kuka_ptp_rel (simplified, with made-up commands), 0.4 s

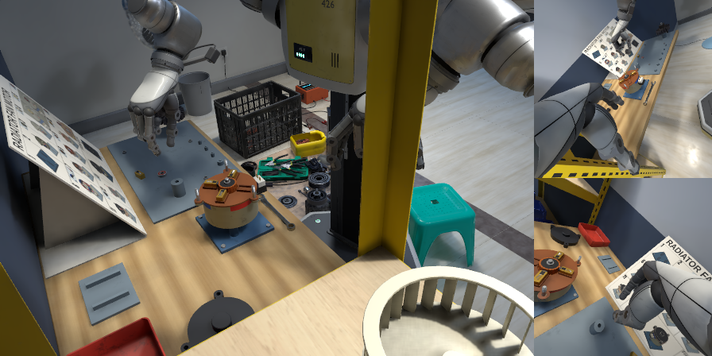R joints 112 47 -100 110 -113 54 -96, 586 -12 136, 7 2 -100, 96 26 8, 12, tips 15 31 134, 17 71 136, 7 47 80, -11 43 71. L joints 118 115 -123 115 -53 53 134, 438 390 187, -1 0 -100, -61 79 0, 104, tips 9 10 133, 26 -112 134, 7 -112 135, -11 -43 71. Torso joints 659. Base. Camera 930 704 553, -54 -63 -56, -72 69 -8

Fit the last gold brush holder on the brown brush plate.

R: PTP_REL {A1 -2.46, A2 6.25, A3 -2.07, A4 4.30, A5 -4.81, A6 2.63, A7 5.59}
R: GRIP(12.2)
L: PTP_REL {A1 -0.01, A2 0.07, A3 -0.02, A4 -0.03, A5 0.04, A6 0.03, A7 -0.11}
L: GRIP(103.1)
